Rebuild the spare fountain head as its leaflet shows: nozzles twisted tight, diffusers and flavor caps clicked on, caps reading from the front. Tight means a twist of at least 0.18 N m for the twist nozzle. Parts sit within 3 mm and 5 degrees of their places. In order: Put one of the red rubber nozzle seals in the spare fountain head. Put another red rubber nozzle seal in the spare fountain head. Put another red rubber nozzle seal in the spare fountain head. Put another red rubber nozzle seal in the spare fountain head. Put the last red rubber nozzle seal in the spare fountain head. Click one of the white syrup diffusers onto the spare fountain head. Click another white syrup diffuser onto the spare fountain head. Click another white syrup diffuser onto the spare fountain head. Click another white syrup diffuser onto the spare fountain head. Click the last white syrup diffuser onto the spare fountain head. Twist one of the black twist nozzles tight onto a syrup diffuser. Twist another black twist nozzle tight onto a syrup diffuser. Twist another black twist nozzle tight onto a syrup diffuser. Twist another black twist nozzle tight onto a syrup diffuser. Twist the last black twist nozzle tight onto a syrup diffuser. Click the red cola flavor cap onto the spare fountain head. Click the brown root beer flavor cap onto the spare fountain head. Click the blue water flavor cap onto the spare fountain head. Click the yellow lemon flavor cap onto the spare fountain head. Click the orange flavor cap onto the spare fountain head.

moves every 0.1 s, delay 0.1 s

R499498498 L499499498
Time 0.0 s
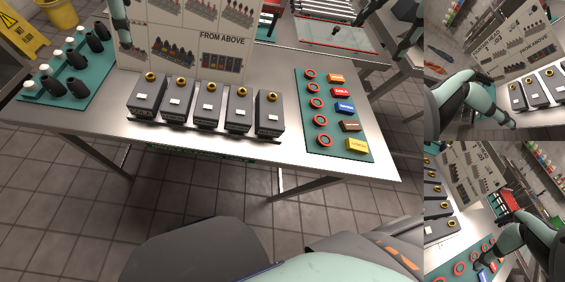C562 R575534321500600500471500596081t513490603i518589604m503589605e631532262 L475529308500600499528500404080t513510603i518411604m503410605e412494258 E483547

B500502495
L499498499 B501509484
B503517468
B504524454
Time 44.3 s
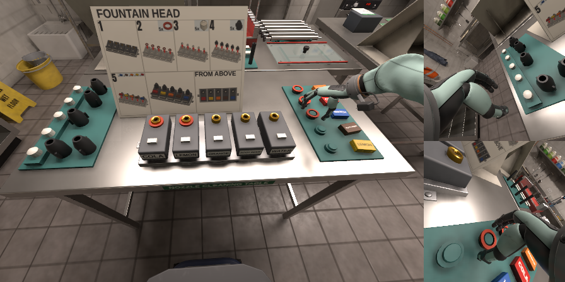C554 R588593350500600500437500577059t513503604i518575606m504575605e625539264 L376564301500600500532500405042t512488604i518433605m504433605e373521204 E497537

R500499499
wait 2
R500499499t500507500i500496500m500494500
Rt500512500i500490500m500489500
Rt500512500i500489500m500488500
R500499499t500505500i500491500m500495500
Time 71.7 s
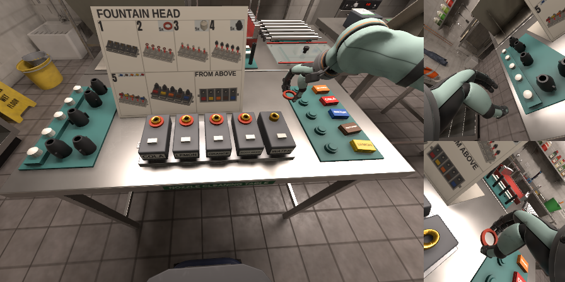C554 R559577348500600501473499596035t513514605i518562605m504561605e618531273 L376565301500600500532500405042t512488604i518433605m504433605e373521204 E497537

R473494463t501509499i499495499
R477498468t501507499i499496499
R484501478t500505499
R490503487t500504500i500497500
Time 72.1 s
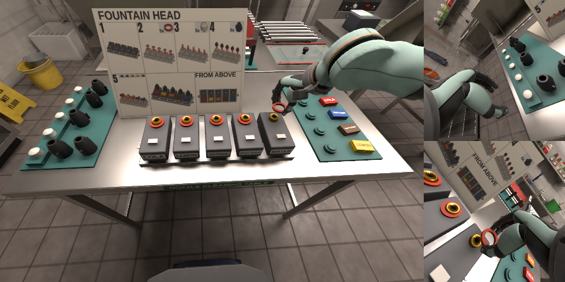C554 R549576335500600500473500596034t513515604i517561605m503561605e618529272 L376565301500600500532500405042t512488604i518433605m504433605e373521205 E497537

R495503493t500503500
R499503497t500505500
R500502498t500505500
R501501499t500504500
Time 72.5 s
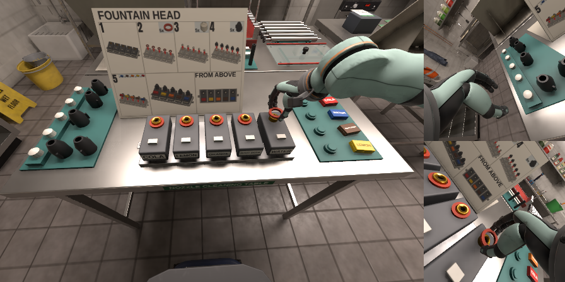C554 R548578334500600500473500596034t513514605i518561606m503561605e618530272 L376565301500600500532500405042t512488604i518433605m504433605e373521205 E497537

R501500499t500503500
Ri500498500
Rt500502500m500499500
hold
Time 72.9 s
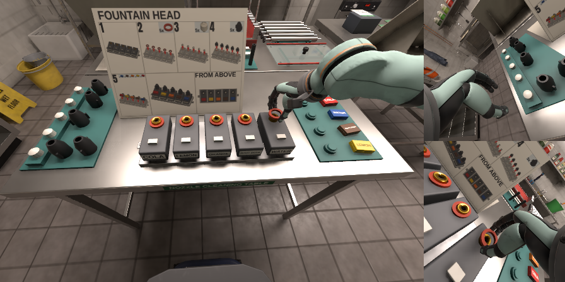C554 R548579334500600500473500596035t513514605i518561606m503561605e618530272 L376565301500600500532500405042t512488604i518433605m504433605e373521205 E497537

hold
Ri500499499
Rt501502499
R501499500
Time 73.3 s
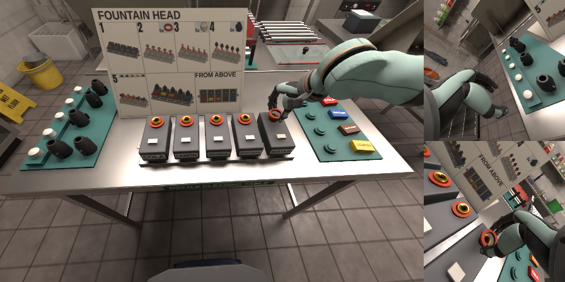C554 R548579334500600500473500596035t513513605i518561605m503561606e618530272 L376565301500600500532500405042t512488604i518433605m504433605e373521205 E497537

hold
Rt500504500i500498500
Rt500509499i500496499m500498499
Rt500513498i499493499m500496499
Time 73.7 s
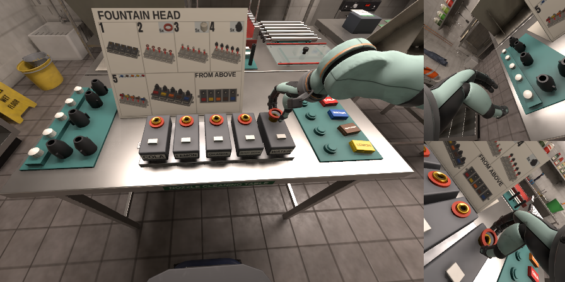C554 R548579334500600500473500596034t513514605i518561605m503561606e618530272 L376565301500600500532500405042t512488604i518433605m504433605e373521205 E497537

R500499499
R500501500t500508499i499495500m500497500
R501503501t500506499i500496499
R501506500t500504499m500498499
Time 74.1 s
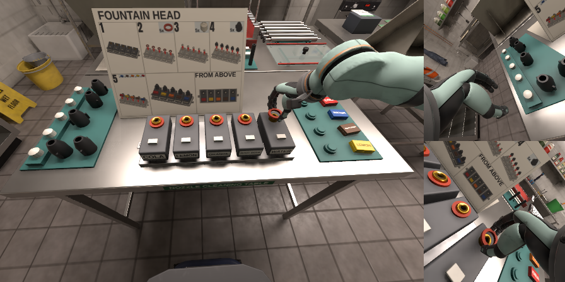C554 R548580334500600500473500596033t513515604i518562606m503561606e618530273 L376565301500600500532500405042t512488604i518433605m504433605e373521205 E497537

R500507499t500503500i500497499
R500506499t500503500i500498500m500499499
R501503499
R501500499t501506499i500497500
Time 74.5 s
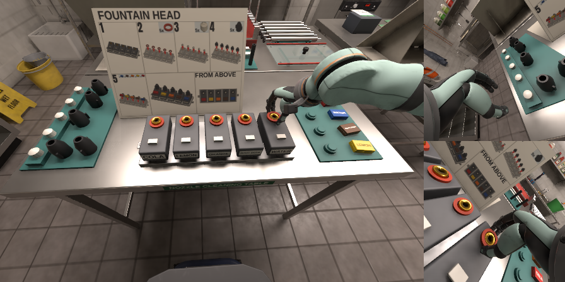C554 R548583334500600499473500596034t513514605i518561605m503560605e618532273 L376565301500600500532500405042t512488604i518433605m504433605e373521205 E497537

hold
Rt500504500
Ri500497500
Rt500502500i500499500m500499500
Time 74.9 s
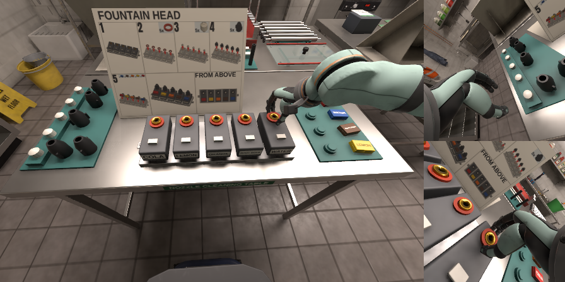C554 R548583334500600500473500596034t513514605i518561605m503561605e618532273 L376565301500600500532500405042t512488604i518433605m504433605e373521205 E497537

R500500499t500501500i500501500m500499500
Rt500499500m500501500
R501500499t500499500i500502500m500502500
R501494499t500498500i500503500m500503500
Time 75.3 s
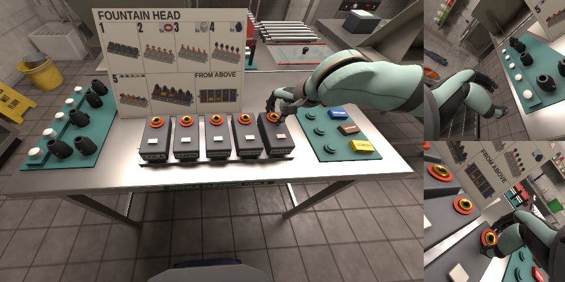C554 R548583334500600500473500596036t513513605i518562605m503561605e618532273 L376565301500600500532500405042t512488604i518433605m504433605e373521205 E497537

R502484500t500497500i500504500m500504500
R509477506500503500500t500492500i500510500m500510500
R521477517500508500500t500491500i500511500m500512500
R531483526500513500500t500493500
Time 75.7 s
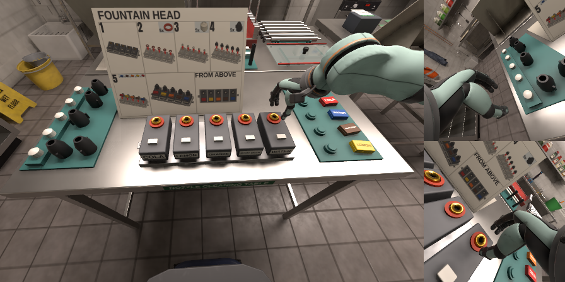C554 R552575338500600499479500598051t513507605i518571606m503570605e618529272 L376565301500600500532500405042t512488604i518433605m504433605e373521205 E497537

R538489532501516500500
R541494535501517500500
R542496535500517499500
R541497534500516499500m501500500
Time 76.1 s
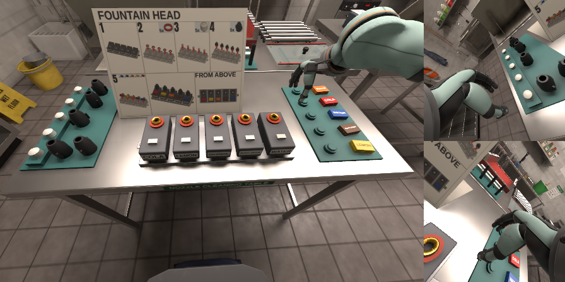C554 R569572354500600499503501600059t513503605i518575605m503575605e617529273 L376565301500600500532500405042t512488604i518433605m504433605e373521205 E497537

R538498532501515500500e491500511
R531498526501512499500e491500510
R522498518501506499500e493504509
R514498511
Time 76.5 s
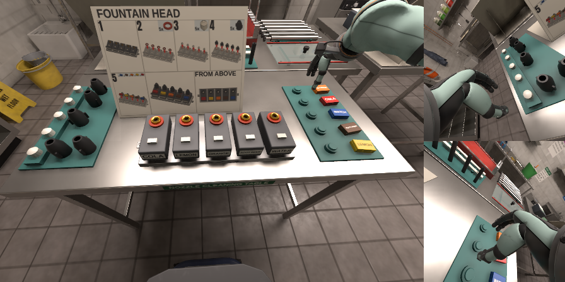C554 R583571365499600499520501598059t513503605i518575605m504575605e614529276 L376565301500600500532500405042t512488604i518433605m504433605e373521204 E497537

R508499505
R505499502
R503498502
R502498501
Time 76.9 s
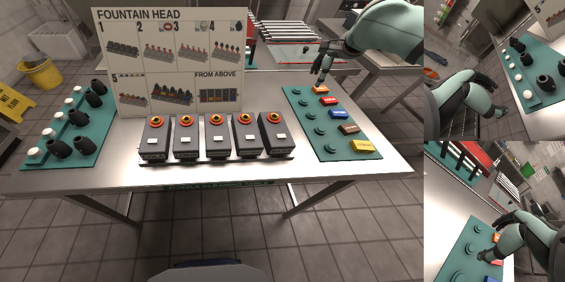C554 R585571367500600499520501598059t513503605i518575605m504575605e614530277 L376565301500600500532500405042t512488604i518433605m504433605e373521204 E497537

hold
hold
hold
B502497500
B509487500
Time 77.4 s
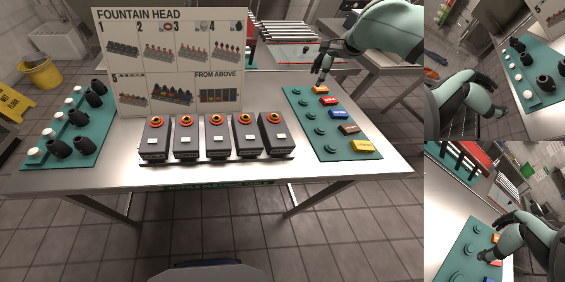C554 R585571368500600500520500598059t513503605i518575605m504575605e614530277 L376565301500600500532500405042t512488604i518433605m504433605e373521205 E497537

B517473501
B523463501
B526458501
B526459502
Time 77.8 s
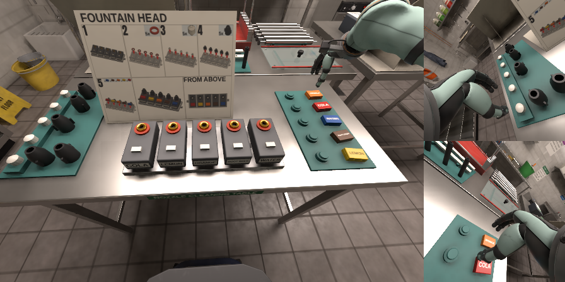C554 R586572368500600499520501598059t513503605i518575605m504575605e614530277 L377565301500600500532500405042t512488604i518433605m504433605e373521205 E497537

B522466502
B514478501
B505491500
L495500495501500499500
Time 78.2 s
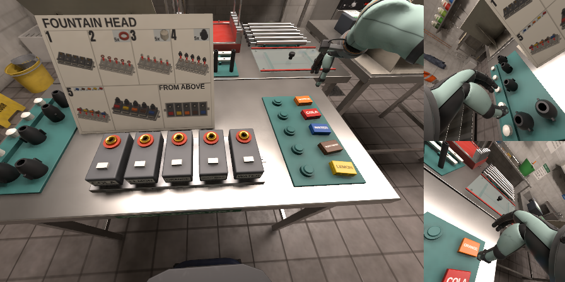C554 R585572367499600499520501598059t513503605i518575605m504575605e612530275 L376564300499600500532500405042t512488604i518433605m504433605e371521202 E497537

hold
L500499500
R503503502500501500500
hold
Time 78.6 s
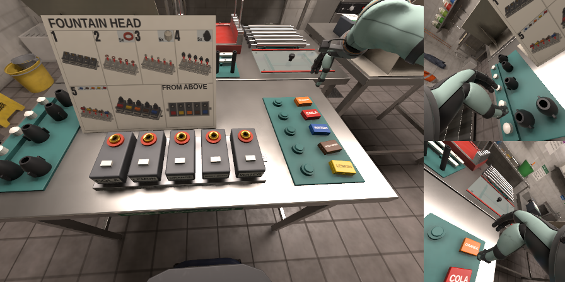C554 R585572368500600500520500598059t513503605i518575605m504575605e614530277 L376565301500600500532500405042t512488604i518433605m504433605e373521204 E497537

hold
hold
hold
hold
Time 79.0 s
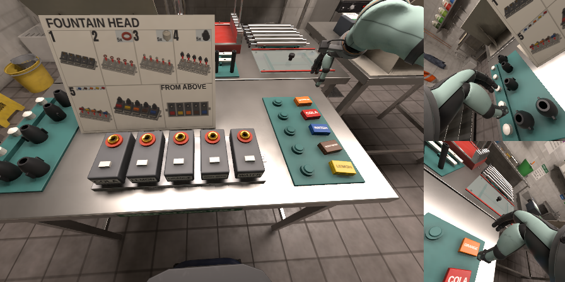C554 R585571368500600500520500598059t513503605i518575605m504575605e614530277 L376565301500600500532500405042t512488604i518433605m504433605e373521204 E497537

E502500
E515500
E531500
E538500
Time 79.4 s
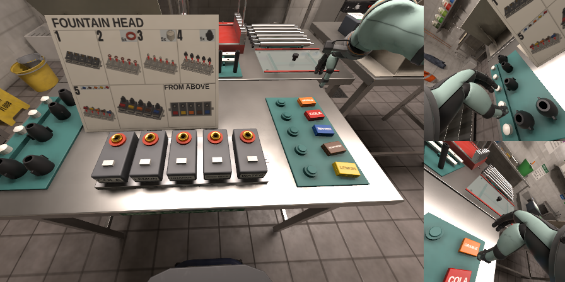C554 R592572363500600500525500597059t513503605i518575605m504575605e616530271 L380565307500600500527500404042t512488604i518433605m504433605e372521211 E500537

hold
hold
hold
hold
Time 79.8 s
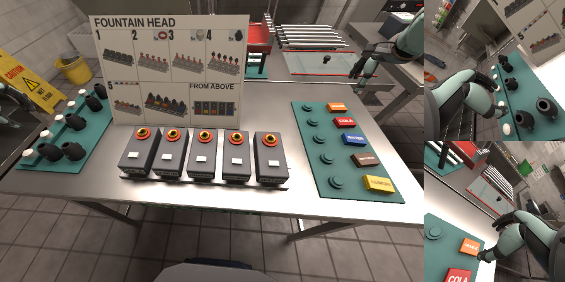C554 R605572354500600500534500594059t513503605i518575605m504575605e620530261 L388565318500600500518500402042t512488604i518433605m504433605e371521223 E505537

hold
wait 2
L492503495500504500500
L483509490500509500500
L477513487500514500500
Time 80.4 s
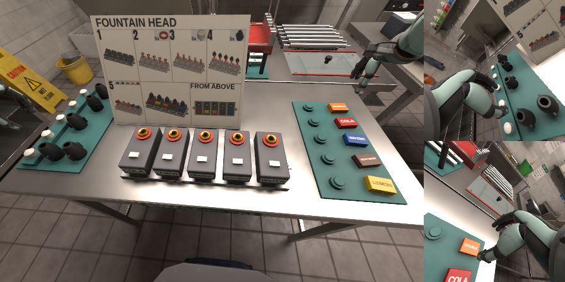C554 R605572354500600500534500594059t513503605i518575605m504575605e620530260 L384567316500600500511500401042t512488604i518433605m504433605e371522219 E505537

L475515486500517500500
L475517487500517500500
L477518488500516500500
L484516491500511501500
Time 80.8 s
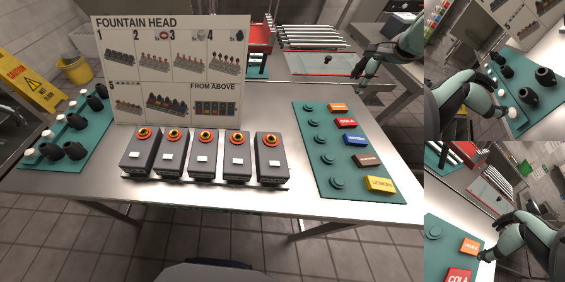C554 R605572354500600500534500594059t513503605i518575605m504575605e620530261 L374575311501600500486500401042t512488604i518433605m504433605e371524215 E505537

L491513495500505501500
L496508497
L500504498
L501502499
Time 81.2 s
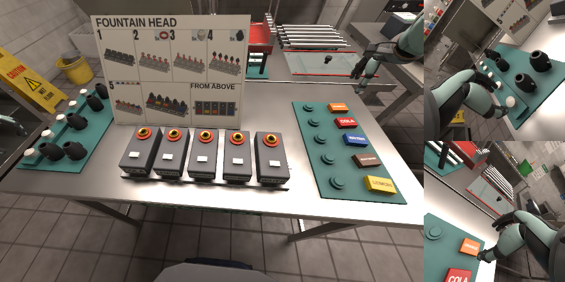C554 R605572354500600500534500594059t513503605i518575605m504575605e620530261 L371580309500600500482500402042t512488604i518433605m504433605e371525214 E505537

L500501499
L500500499
hold
hold
L501508499e498505503
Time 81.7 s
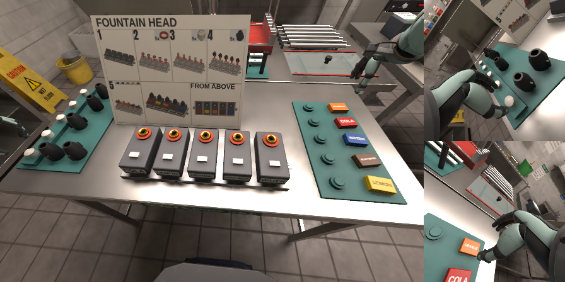C554 R605572354500600500534500594059t513503605i518575605m504575605e620530261 L371581309500600500482500402042t512488604i518433605m504433605e371525215 E505537

L501518499e498504505
L501520499
L501518498
L501512498
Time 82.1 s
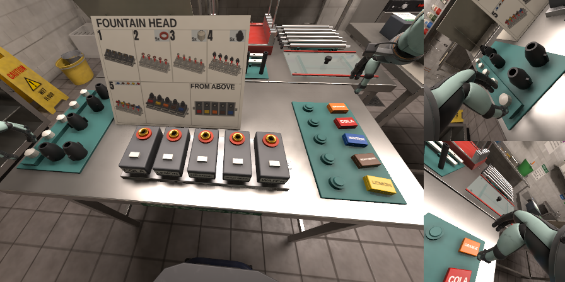C554 R605572354500600500534500594059t513503605i518575605m504575605e620530261 L372589309500600500482500402042t512488604i518433605m504433605e370526216 E505537

L500507499
hold
hold
hold
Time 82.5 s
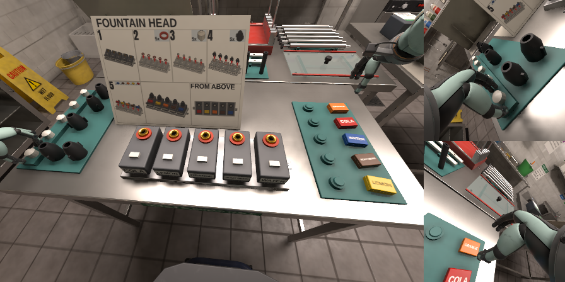C554 R605572354500600500534500594059t513503605i518575605m504575605e620530261 L371592309500600500482500402042t512488604i518433605m504433605e370526217 E505537

L501499499t500494500i500505500m500505500
Lt500489500i500511500m500511500
Lt500488500i500512500m500511500
Lt501497500i500502500m500501500
Lt502484496i500510497m500504499
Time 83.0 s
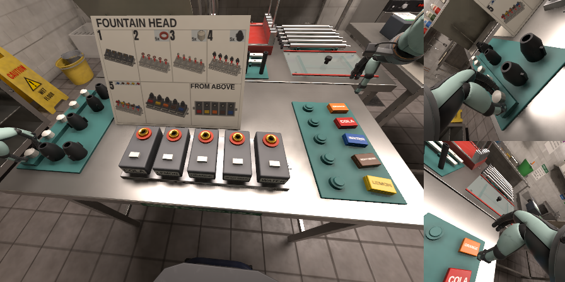C554 R605572354500600500534500594059t513503605i518575605m504575605e620530261 L372592309500600500482500402023t512478604i518443605m504443605e370526217 E505537

Lt500503500i500501500m500503500
Lt501488497i500511498m500506499
L500497499t503475490i499520493m500509497
L500487499t505463481i499526488m500511495
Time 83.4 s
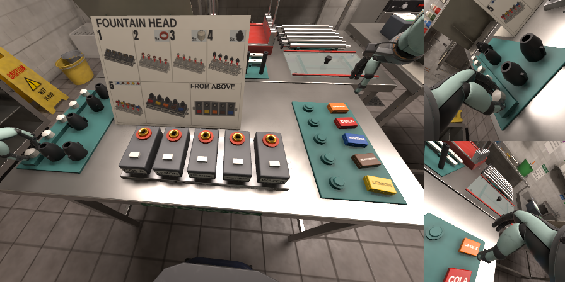C554 R605572354500600500534500594059t513503605i518575605m504575605e620530261 L372592309500600500482500402019t513477604i518445605m504445605e370526217 E505537

L501475499
L504468501i499526488m501511496
L510466504t505468485i500524490m501510497
L524472512500501500500t504472488i500522492m501508498
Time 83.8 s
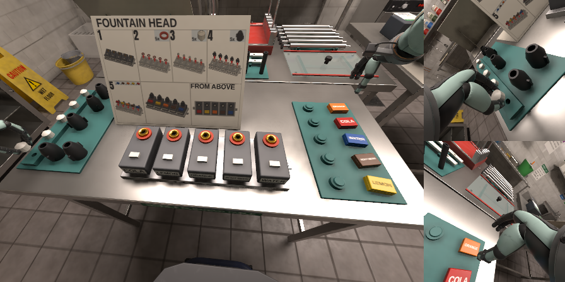C554 R605572354500600500534500594059t513503605i518575605m504575605e620530261 L373582310500600500482500402016t512474603i516445605m503446604e371525215 E505537

L538481520500502500500t503478491i501518494m501506498
L545489524500503500500t502484495i502514496m501504499
L548493525501503499500t500489497i502511497m500502499
L550495523501503499500t500492498i499508498m500501499
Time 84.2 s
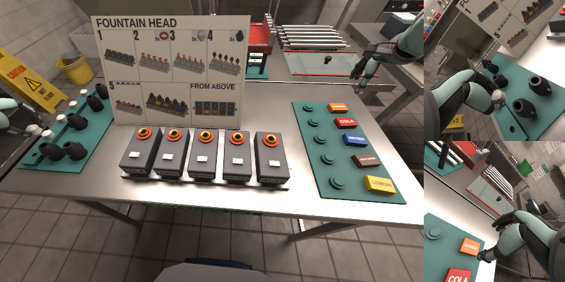C554 R605572354500600500534500594059t513503605i518575605m504575605e620530261 L389575319500600500479500402017t513475604i519445606m504446605e371523226 E505537

L550496520500503500500t500495499i499506499
L552496516500504500500t501496499i499505499m501500500
L553496513501504499500t501492498i499507498m500501500
L553496509501503499500t502486496i499510497m500502499
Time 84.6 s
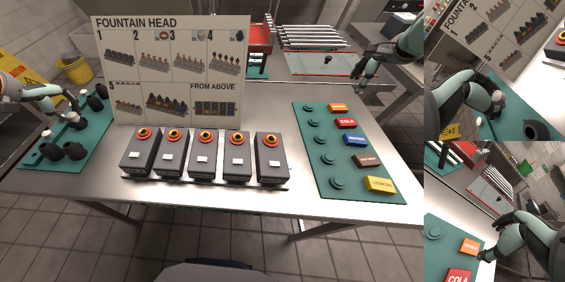C554 R605572354500600500534500594059t513503605i518575605m504575605e620530261 L411574328500600499474499403019t512477604i518445606m504445605e372522242 E505537

L554497506500503500500m500503499
L555497502500503500500t502485496i500510497m500503499e513496536
L555497499501504499500t502485495i500511496m500503499
L554496495501504500500
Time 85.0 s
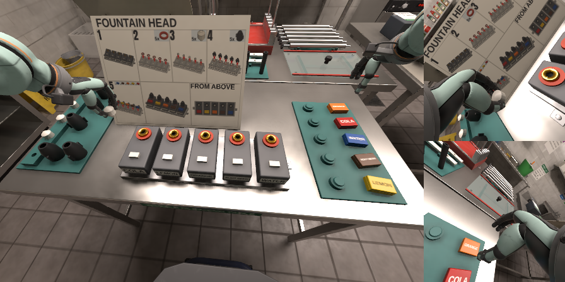C554 R605572354500600500534500594059t513503605i518575605m504575605e620530260 L435573330500600500470500405018t512476604i518445606m504446605e377521256 E505537

L554497492500503500500t502486496
L554497490500503499500t503485496
L553498488500504499500t503483495i498513496m500504499
L553498488500504499500t503482494e532493534
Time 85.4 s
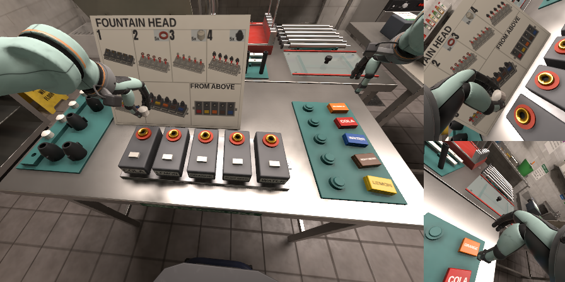C554 R605572354500600500534500594059t513503605i518575605m504575605e620530260 L459572327500600500465500406018t512476604i519445605m503446605e387519272 E505537

L553497488500503499500i499514496m500505499
L553497488500503500500
L553497488501503500500t502484495
L553497488501503499500t502486496i499512496m501503499
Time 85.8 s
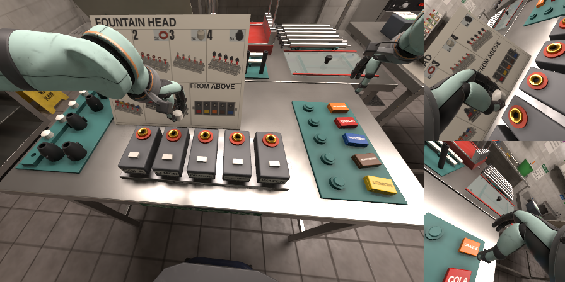C554 R605572354500600500534500594059t513503605i518575605m504575605e620530260 L483572323500600500460500408017t513475604i519445606m503446605e404515285 E505537

L553497488500504499500t502489497i498510497
L552498488500504499500t502492498i498508497m500501499
L552498488500503499500t502494499i499507498
L552498488500503499500t501494499i500506499m500500499e550495511
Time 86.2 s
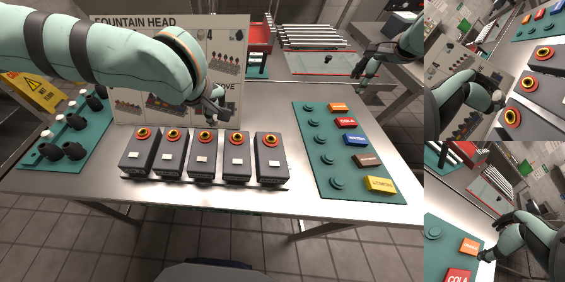C554 R604572354500600500534500594059t513503605i518575605m504575605e620530260 L506571318500600500456500410018t513477604i517445605m503446605e425513294 E505537

L552498488501503500500t501491498i500507498m500501500
L549499489501503500500t501487497i500509498
L543501490t501488497i499509497
L530502493t501490498
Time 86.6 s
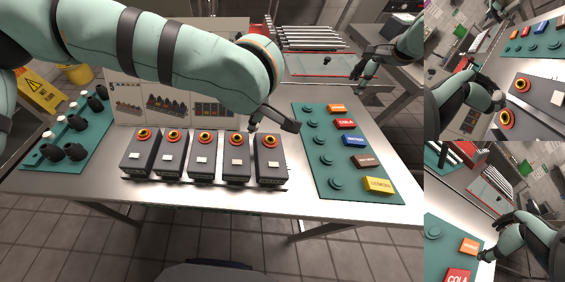C554 R604573354500600500534500594059t513503605i518575605m504575605e619530261 L529572314499600500452499412018t513476604i518445606m503446605e447512296 E505537

L518504496t501493498i499507498
L508504498t501495499i500506499m500501500
L501504499t501496499i500505499m501500500
L499503499
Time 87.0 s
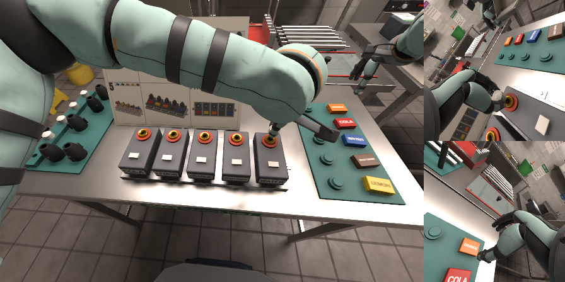C554 R604572354500600500534500594059t513503605i518575605m504575605e619530261 L537574312500600500452500412019t513477605i518445606m503446605e452514296 E505537

L499501499500500499500t500497499
Li500504499
Lt500495499
Lt501491498i499506498
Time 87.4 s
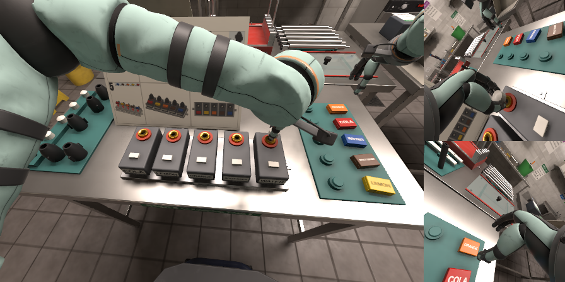C554 R604572354500600500534500594059t513503605i518575605m504575605e619530261 L537576312500600500452500412020t513478605i518445606m504446605e452514296 E505537

Lt501488497i499508498m500502499
hold
hold
L498498499t502489497i500509497
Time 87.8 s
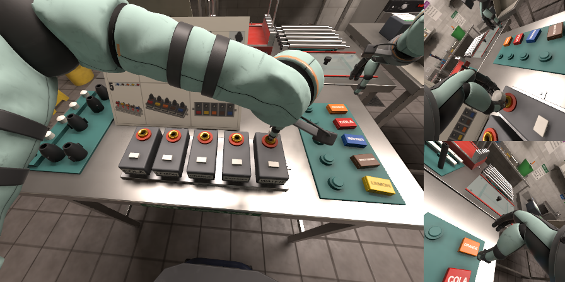C554 R604572354500600500534500594059t513503605i518575605m504575605e619530261 L537575312500600500452500412019t513477604i517445606m504446605e452514296 E505537

hold
Lt501490497
L498499499t501488497
Lt502486496i499510497m500503499
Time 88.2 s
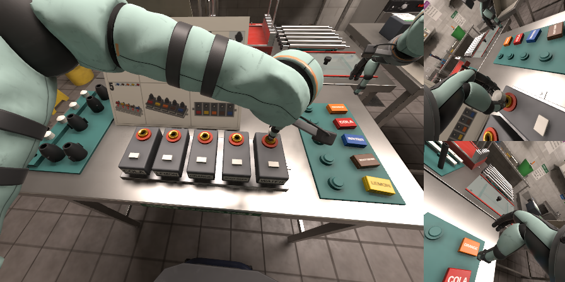C554 R604572354500600500534500594059t513503605i518575605m504575605e619530261 L536575312500600500452500412018t513477604i518445605m504446605e452514296 E505537

Lt502485496i499511497
hold
L498500498
L498503498t502487496
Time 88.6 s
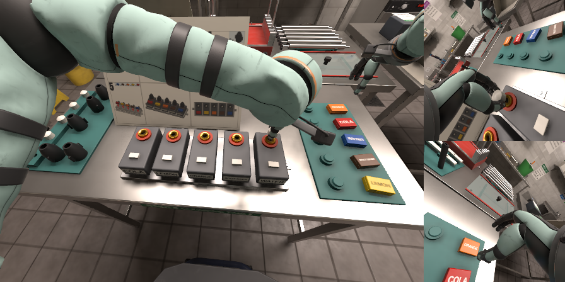C554 R604572354500600500534500594059t513503605i518575605m504575605e619530261 L536576312500600500452500412018t513476604i518445606m504446605e451514297 E505537

L498506499t502488497i499510497
L499507499t502489497m500502499
L499506499t501490497i500509497
L499506499t501491498
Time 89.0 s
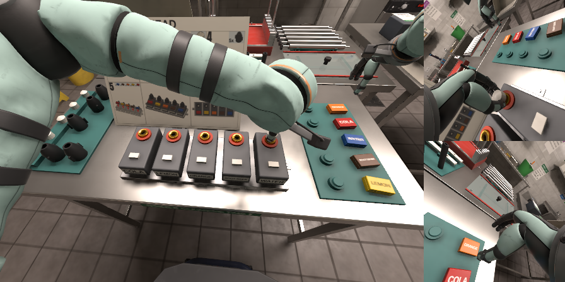C554 R604572354500600500534500594059t513503605i518575605m504575605e619530261 L536579312500600500452500412018t513476604i517445606m504446605e452516297 E505537

L499505499i500508498
L499504499t501486496i499510497
Lt502483495i499511497m500503500
L498501499i499512496
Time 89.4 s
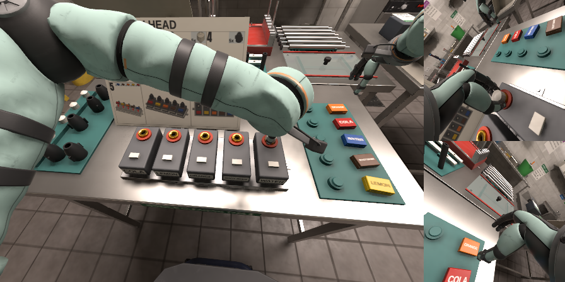C554 R604572355500600500534500594059t513503605i518575605m504575605e619531261 L536580312501600500452501412018t513477604i518445605m504446604e452517298 E505537

L498498499t502483494m500503499
L499497499t502484495
L499497499t502486496i500511497
Lm500502499
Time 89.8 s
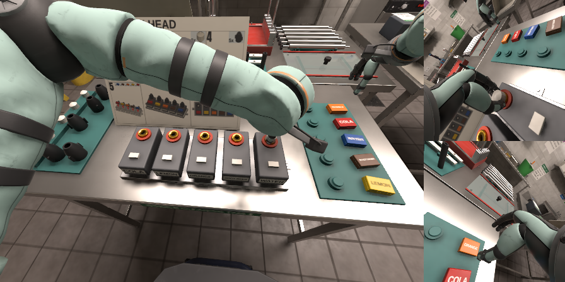C554 R604572354500600500534500594059t513503605i518575605m504575605e619530261 L536580312500600500452500412018t513477604i517445605m504447605e452517297 E505537

hold
Lt501487497i499510497
Lt501488497
Li499509497m500502500
Lt501494499i500505499m500501500
Lt501500500i501500500m500501500
L498499499t500501500i500499500m500499500
Lt500501500i500498500m500498500
L499493499t500502500i500498500m500497500
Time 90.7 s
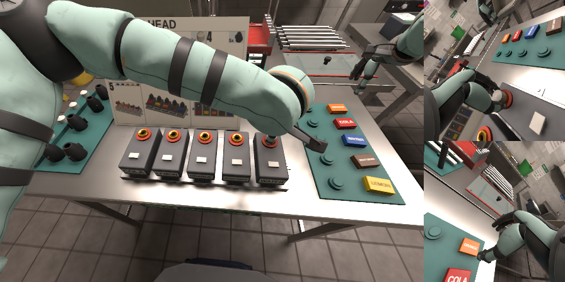C554 R604572354500600500534500594059t513503605i518575605m504575605e619530261 L536580312500600500452500412021t513478605i518443606m504445605e452517297 E505537

L499484499t500503500i500497500m500497500
L495480499t500508500i500492500m500491500
L487483500t500509500i500490500m500490500
L474488502
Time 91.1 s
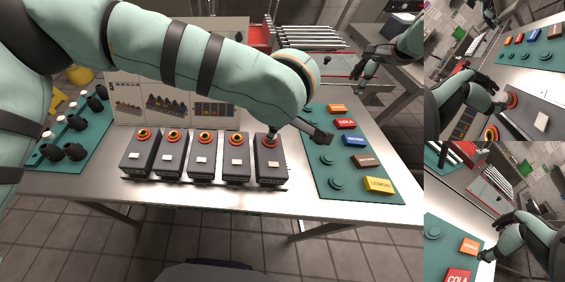C554 R604572354500600500534500594059t513503605i518575605m504575605e619530261 L533573312501600500452500412035t513484605i518436606m503438605e448513296 E505537

L459493503i500496500
L450496504500499500500m500498500
L447498504500498501500
L447500503500497501500
